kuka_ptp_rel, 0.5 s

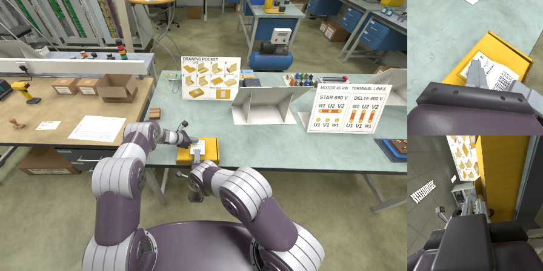R joints -43 63 56 54 43 -85 86, 524 33 72, 100 0 0, 0 0 -100, 12. L joints 0 56 36 54 -92 -42 -136, 612 44 69, 38 -67 -64, -87 -49 -1, 0. Torso joints 802. Base. Head 0 50. Camera 18 1 823, 64 0 -77, 0 -100 0

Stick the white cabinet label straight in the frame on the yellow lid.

R: PTP_REL {A1 11.20, A2 -12.84, A3 10.50, A4 13.28, A5 -21.61, A6 -6.03, A7 5.03}
R: GRIP(18.7)
L: PTP_REL {A1 -0.13, A2 -3.03, A3 1.58, A4 2.09, A5 0.81, A6 0.13, A7 -0.98}
